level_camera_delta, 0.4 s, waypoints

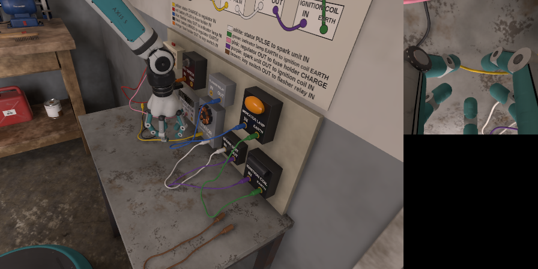R -85 488 672, 6 99 8, 47 4 -88, 49, tips 0 -33 146, 31 -10 146, 19 26 146, -19 26 146, -31 -10 146. Base. Camera 553, 3 59 80, 100 -5 0

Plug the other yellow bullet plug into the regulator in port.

R494499495497501502501i500500500m500500500r500500500l500500500
